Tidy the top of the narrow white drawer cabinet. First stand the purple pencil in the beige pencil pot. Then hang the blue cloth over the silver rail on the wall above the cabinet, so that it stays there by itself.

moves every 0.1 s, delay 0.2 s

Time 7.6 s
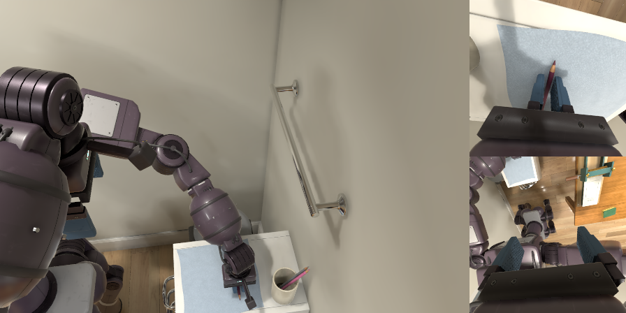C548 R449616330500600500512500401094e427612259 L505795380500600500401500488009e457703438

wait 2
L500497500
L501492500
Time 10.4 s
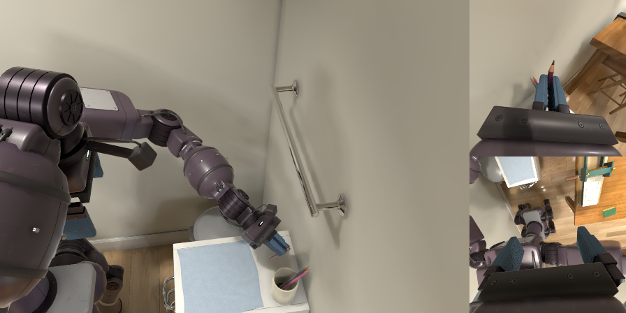C548 R449616330500600500512500401094e427612259 L535736378573536442435511425007e448710473

L504500506487492491500e456564451
L504500506487492490500e459550446
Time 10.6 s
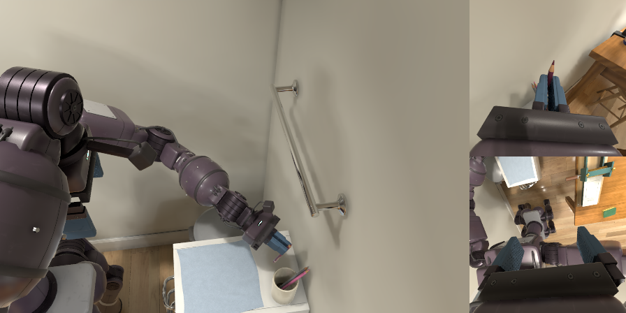C548 R449616330500600500512500401094e427612258 L537734378578525443440507420007e441723468

L503502505487492491500e467535451
L502501504488493493500e475522461
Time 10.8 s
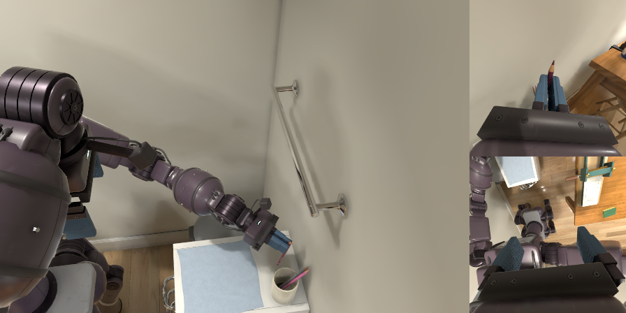C548 R449616330500600500512500401094e427612259 L538733380583514446445503417007e433736459

L501502503492494495500
L501501501495496496500
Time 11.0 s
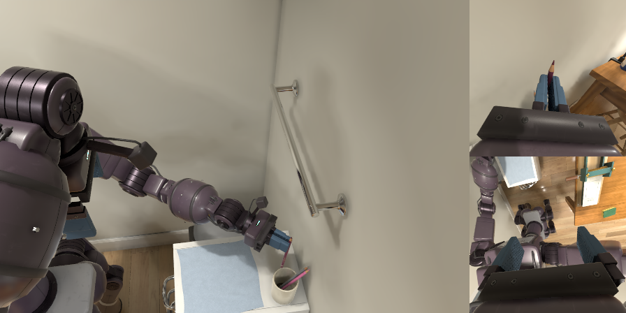C548 R449616330500600500512500401094e427612259 L538733381586504450450498414007e426744449

R500500500 L500500500497498498500
hold
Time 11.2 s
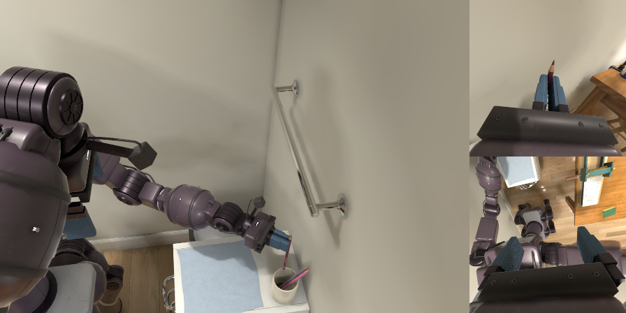C548 R449616330500600500512500401094e427612259 L539733382588498453453495412007e422747443

L500501500
hold
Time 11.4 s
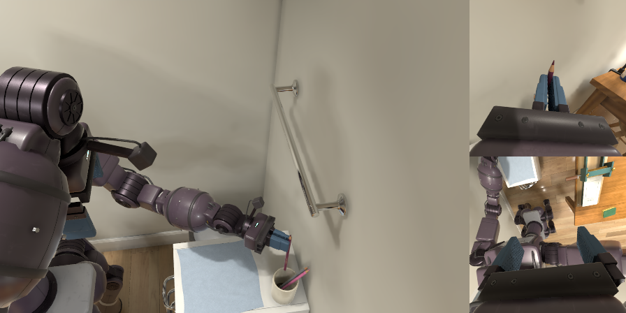C548 R449616330500600500512500401094e427612259 L539733382589496454454494411007e421748441

hold
hold
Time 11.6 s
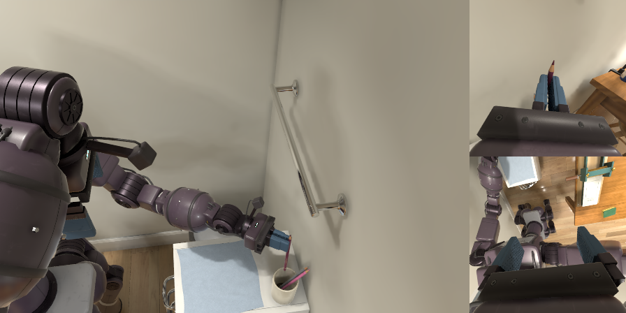C548 R449616330500600500512500401094e427612259 L539733382589496454454494411007e421748441

L500504500
L501509500500500499500e499501499
L501519500e498501499
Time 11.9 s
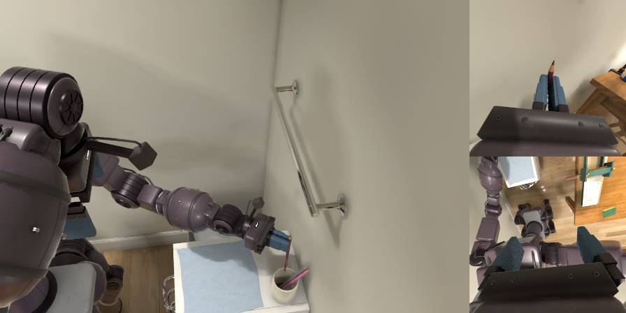C548 R449616330500600500512500401094e427612259 L539733382589496454454494411007e421748441

L501528500500501500500e498501500
L500534500
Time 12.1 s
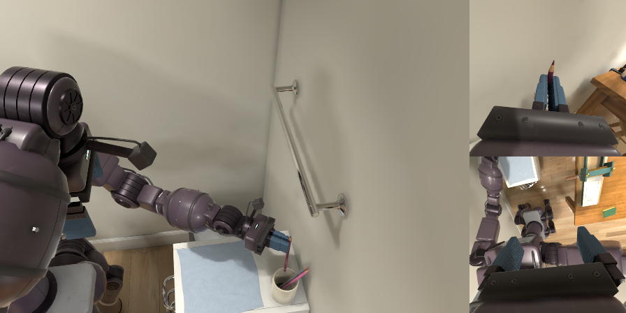C548 R449616330500600500512500401094e427612259 L539735382589496454454494411007e421748441

L500537501
L500536501
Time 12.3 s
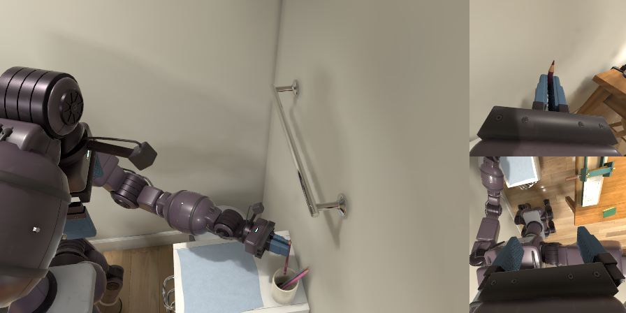C548 R449616330500600500512500401094e427612259 L539741382588496454453494412007e420748441

L500532500e508494508
L500525500
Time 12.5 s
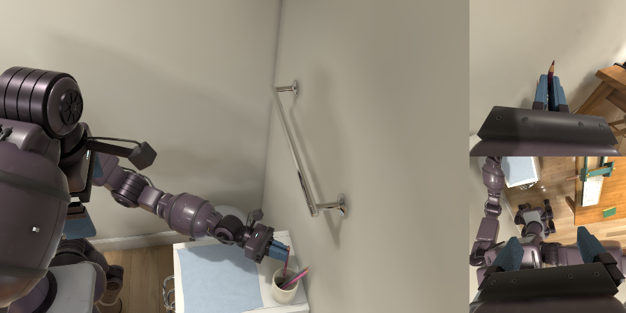C548 R449616330500600500512500401094e427612259 L539749382588496454453494412007e421748442

L501518501
L500511500
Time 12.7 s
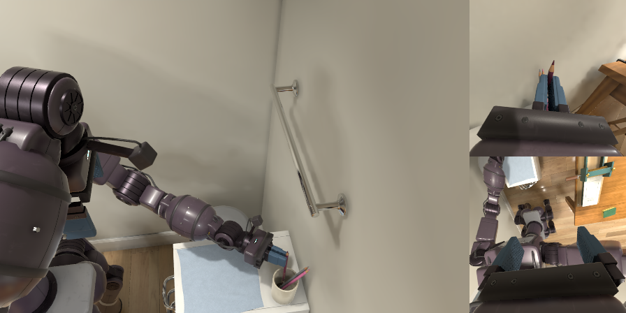C548 R449616330500600500512500401094e427612259 L539756382588496453453494412007e422747444

L500505500
L500502500
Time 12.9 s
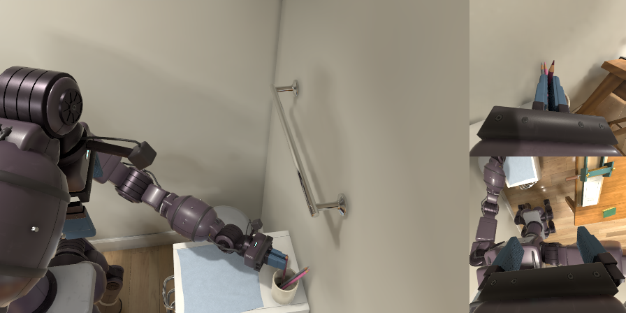C548 R449616330500600500512500401094e427612259 L539760382588496453453494412007e424745445

hold
hold
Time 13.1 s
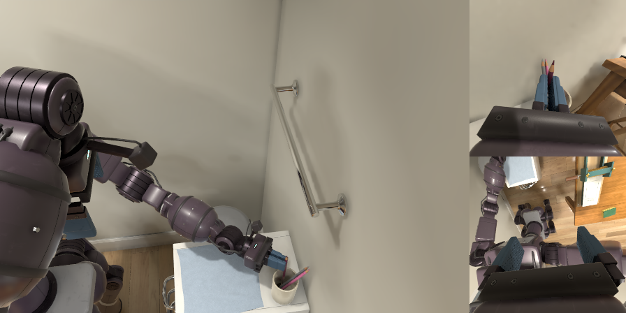C548 R449616330500600500512500401094e427612259 L539761382588496453453494412007e424745445

L500501500500500500524
hold
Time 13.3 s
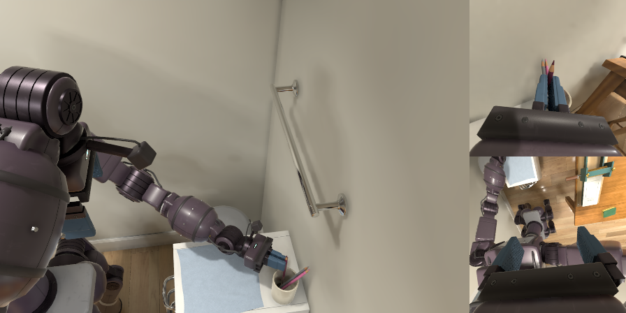C548 R449616330500600500512500401094e427612259 L539761382588496453453494412007e424745445

hold
hold
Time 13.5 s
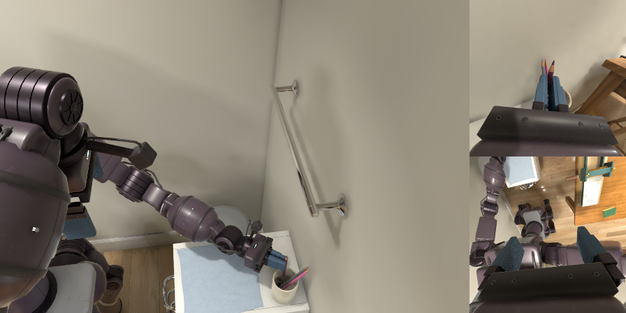C548 R449616330500600500512500401094e427612259 L539761382588496453453494412007e424745445

hold
hold
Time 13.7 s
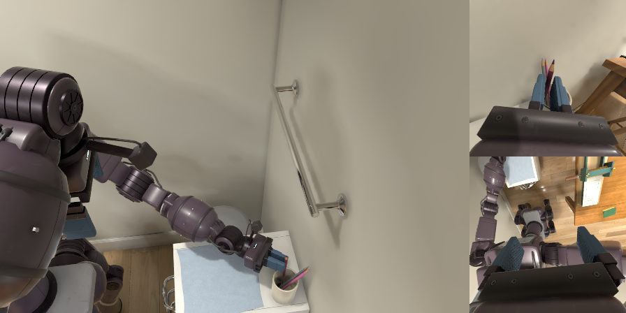C548 R449616330500600500512500401094e427612259 L539762382588496453453494412021e424745445

L499499500
L494499503
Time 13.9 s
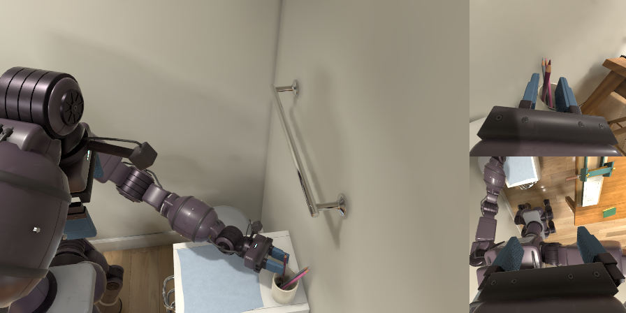C548 R449616330500600500512500401094e427612259 L539762382588496453453494412031e424745445

L488497506
L478494511
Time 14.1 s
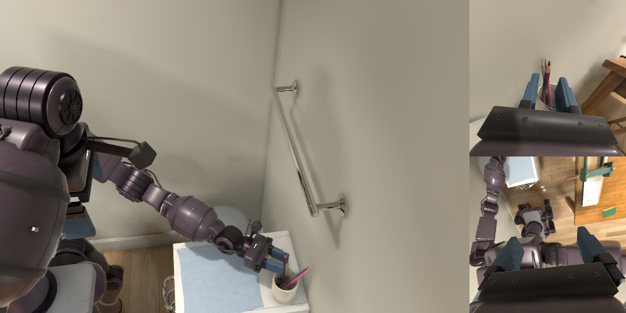C548 R449616330500600500512500401094e427612259 L539761382588496453453494412031e424745445

L471492514
L473494513
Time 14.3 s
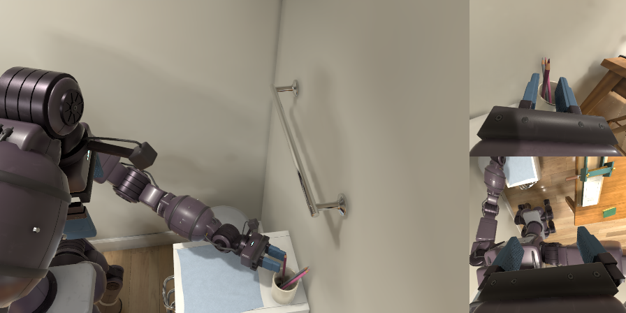C548 R449616330500600500512500401094e427612259 L536760384588496453453494412031e421747446

L482495508
L492497504
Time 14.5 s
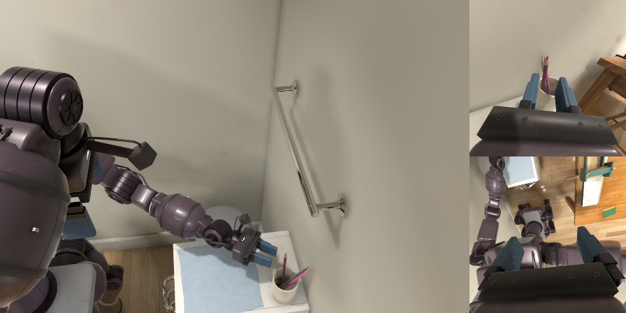C548 R449616330500600500512500401094e427612258 L529759387588496454453494412031e413752448

hold
hold
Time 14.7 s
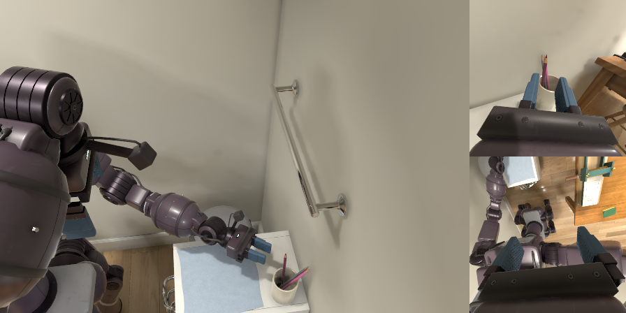C548 R449616330500600500512500401094e427612258 L526758389589496454453494412031e408755449

hold
R502505501 L499501500501501501500
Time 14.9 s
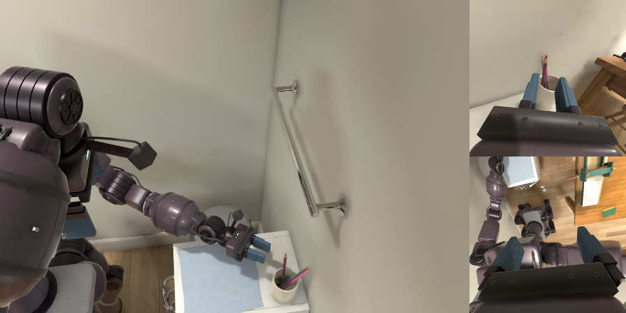C548 R449616330500600500512500401094e427612259 L526758389589496454453494412031e408755450

R504512502500500500492 L498502501502501503500
R509522505e511512499 L496503504503502506500
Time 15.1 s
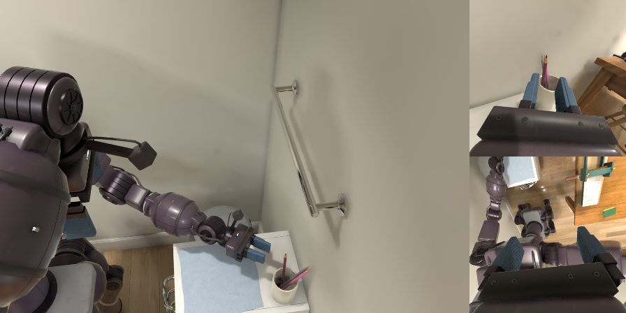C548 R449616330500600500512500401094e427612259 L526758389588496454453494412031e408755450

R513532508500500500483e514515499 L495503505504504509500
R517542510e511514498 L494504507506505512500
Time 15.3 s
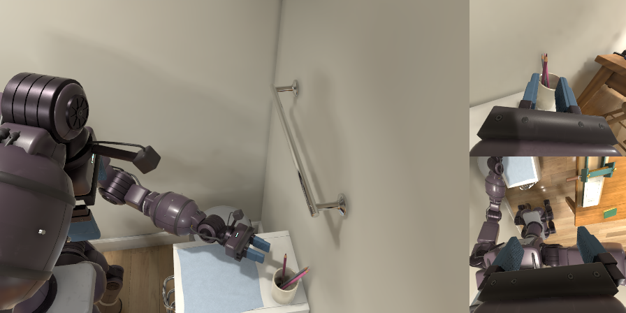C548 R450619331500600500512500401094e427613258 L525758389588499453453494412031e407755450

R517546511500499500478e508511498 L493503508507506513500
R517548511 L491503508507506514500
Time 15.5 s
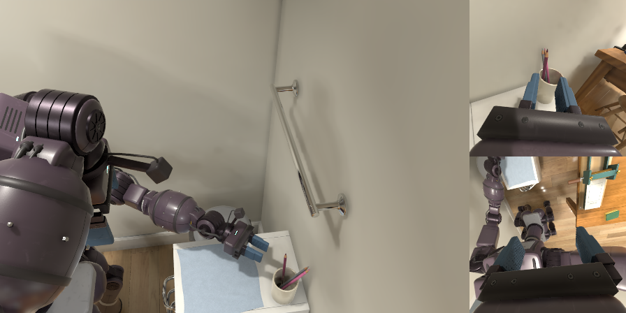C548 R453627333500600500512500401083e431616258 L524759390586508450450494414031e406756450

R519549513501499500492 L492505509506506515503
R520550513 L492506509507506515500
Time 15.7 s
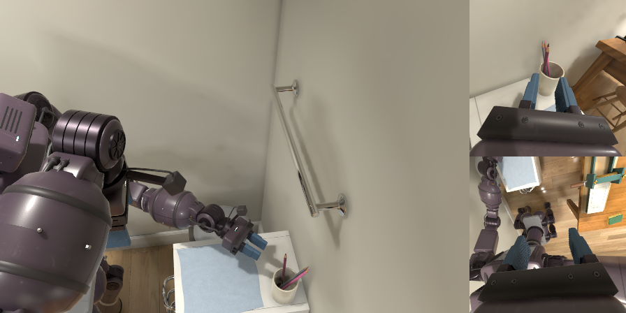C548 R457637335500600500513500401068e432618258 L522759392582519447447494416031e405756451

R519549512500500500491e515511505 L492504509507506514500
R518549512e514507507 L492503508507505514496
